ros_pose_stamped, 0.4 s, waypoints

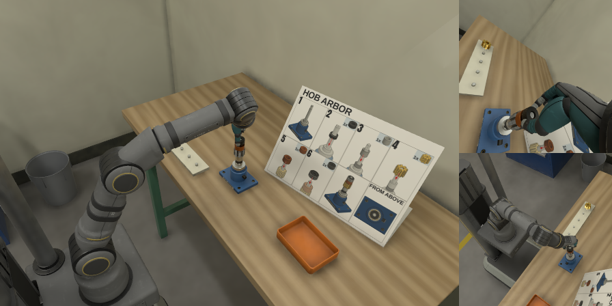R 534 20 167, 2 -1 -100, 65 76 1, 14, tips 14 20 105, 13 57 106, 6 38 53. Base. Camera 60 -607 781, 44 62 -65, 82 -57 1
pose: {position: {x: 0.5344, y: 0.0195, z: 0.1668}, orientation: {x: 0.349, y: 0.937, z: 0.001, w: 0.010}}
gripper: {position: 0.0144}
thumb: {thumb_x: 0.0143, thumb_y: 0.0201, thumb_z: 0.1046}
index: {index_x: 0.0125, index_y: 0.0565, index_z: 0.1057}
middle: {middle_x: 0.0057, middle_y: 0.0378, middle_z: 0.0525}
base: {forward: 0.0000, left: 0.0000, turn_left: 0.000}

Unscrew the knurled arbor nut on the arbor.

pose: {position: {x: 0.5340, y: 0.0193, z: 0.1667}, orientation: {x: 0.349, y: 0.937, z: 0.001, w: 0.010}}
gripper: {position: 0.0140}
thumb: {thumb_x: 0.0140, thumb_y: 0.0193, thumb_z: 0.1041}
index: {index_x: 0.0126, index_y: 0.0573, index_z: 0.1059}
middle: {middle_x: 0.0057, middle_y: 0.0368, middle_z: 0.0555}
